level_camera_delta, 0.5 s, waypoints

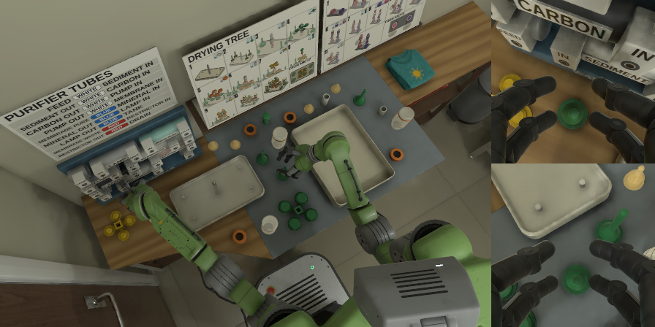R 134 1265 429, -57 82 2, 3 0 100, 30, tips 18 -23 146, 18 23 147, -18 23 147, -18 -23 146. L -408 1267 324, -44 82 37, 63 0 77, 30, tips 18 23 147, 18 -23 147, -18 -23 147, -18 23 147. Base. Camera 1397, 0 95 33, 100 1 0

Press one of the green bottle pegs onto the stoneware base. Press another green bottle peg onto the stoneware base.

R501558506500500500501t500501499i500500500m500500500r500500500 L495558504500500500501t500500500i500500500m500500500r500500500 B500500500
